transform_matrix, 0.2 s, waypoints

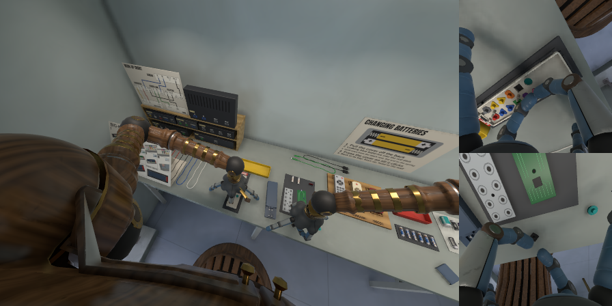R 397 -215 38, 0 0 -100, -87 -50 0, 16, tips 0 -18 162, 146 0 157, 0 18 163, -146 0 158. L 443 124 26, 0 0 -100, -99 -14 0, 0, tips 0 9 163, 131 0 169, 0 -10 164, -131 0 169. Base. Head 20 52. Camera 107 25 839, 58 21 -79, 34 -94 0
right matrix: 0.498 -0.867 -0.001 0.397 -0.867 -0.498 -0.004 -0.215 0.003 0.003 -1.000 0.038; gripper: 0.016; thumb: 0.000 -0.018 0.162; index: 0.146 0.000 0.157; middle: 0.000 0.018 0.163; ring: -0.146 0.000 0.158
left matrix: 0.139 -0.990 -0.002 0.443 -0.990 -0.139 -0.005 0.124 0.004 0.002 -1.000 0.026; gripper: 0.000; thumb: 0.000 0.009 0.163; index: 0.131 0.000 0.169; middle: 0.000 -0.010 0.164; ring: -0.131 0.000 0.169
base: 0.000 0.000 0.000
head: 0.349 0.900

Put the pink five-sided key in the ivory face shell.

right matrix: 0.498 -0.867 -0.001 0.397 -0.867 -0.498 -0.005 -0.215 0.004 0.003 -1.000 0.038; ring: -0.145 0.000 0.158
left matrix: 0.140 -0.990 -0.002 0.443 -0.990 -0.139 -0.005 0.124 0.004 0.003 -1.000 0.026
head: 0.347 0.900
